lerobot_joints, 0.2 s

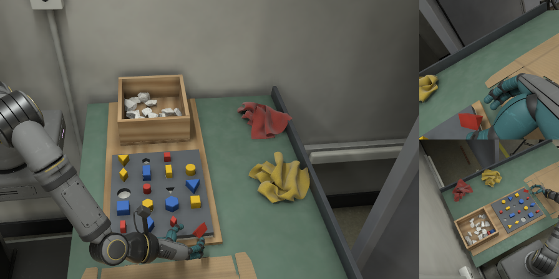R joints 62 56 11 87 79 48 -49, 507 -284 63, 50 75 -44, 73 -63 -24, 45, tips 13 10 105, 17 68 105, 3 68 105. Torso joints 504. Base. Camera 421 -851 897, 15 72 -67, 99 -16 5
{"j1.pos": 61.5, "j2.pos": 55.9, "j3.pos": 11.0, "j4.pos": 87.2, "j5.pos": 79.4, "j6.pos": 47.7, "j7.pos": -49.1, "grip.pos": 56, "thumb_x.pos": 12.5, "thumb_y.pos": 9.9, "thumb_z.pos": 104.9, "index_x.pos": 17.3, "index_y.pos": 68.0, "index_z.pos": 105.2, "middle_x.pos": 3.1, "middle_y.pos": 67.7, "middle_z.pos": 105.1, "t1.pos": 503.7, "forward.pos": 0.0, "left.pos": 0.0, "turn_left.pos": 0.0}

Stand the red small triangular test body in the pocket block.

{"j1.pos": 62.1, "j2.pos": 56.9, "j3.pos": 11.7, "j4.pos": 88.7, "j5.pos": 83.2, "j6.pos": 46.2, "j7.pos": -41.6, "grip.pos": 56, "thumb_x.pos": 12.6, "thumb_y.pos": 9.7, "thumb_z.pos": 104.9, "index_x.pos": 17.3, "index_y.pos": 68.1, "index_z.pos": 105.2, "middle_x.pos": 3.1, "middle_y.pos": 67.6, "middle_z.pos": 105.0, "t1.pos": 503.7, "forward.pos": 0.0, "left.pos": 0.0, "turn_left.pos": 0.0}
